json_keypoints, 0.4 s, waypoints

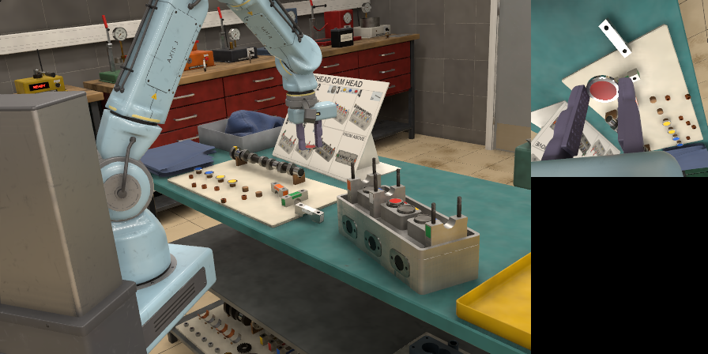R 457 -218 200, 0 0 -100, -67 74 0, 29. Base. Camera -688 -627 535, 87 39 -32, 38 -92 -9
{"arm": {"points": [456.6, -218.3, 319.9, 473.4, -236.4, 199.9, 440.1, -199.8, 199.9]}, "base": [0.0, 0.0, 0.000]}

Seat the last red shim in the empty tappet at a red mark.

{"arm": {"points": [367.2, -355.7, 334.3, 374.1, -363.1, 214.3, 360.4, -348.0, 214.3]}, "base": [-0.1, -0.1, 0.000]}
